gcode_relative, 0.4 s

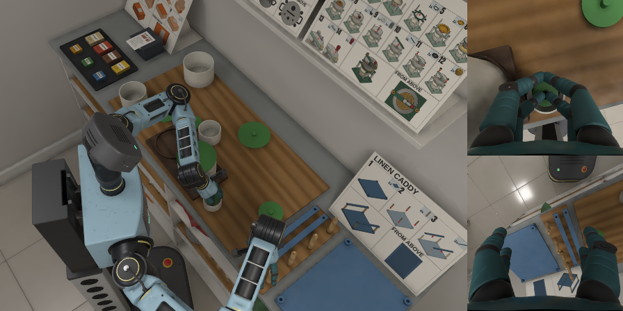R 420 -250 274, 0 0 -100, 0 100 0, 112, tips 19 -66 131, 19 66 131, -19 66 131, -19 -66 131. L 369 104 70, 40 7 -91, 16 -99 0, 0, tips 19 3 130, 19 -6 131, -19 -7 131, -19 9 131. Base. Camera 189 -650 1492, 17 53 -83, 97 -25 4

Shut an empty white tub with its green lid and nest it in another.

T2 G91 G1 X0.0 Y-1.1 Z-4.4
T2 M100 (thumb) 0.0 8.0 6.8
T2 M100 (index) 0.0 -9.0 10.0
T2 M100 (middle) 0.0 -8.7 9.4
T2 M100 (ring) 0.0 7.9 10.1
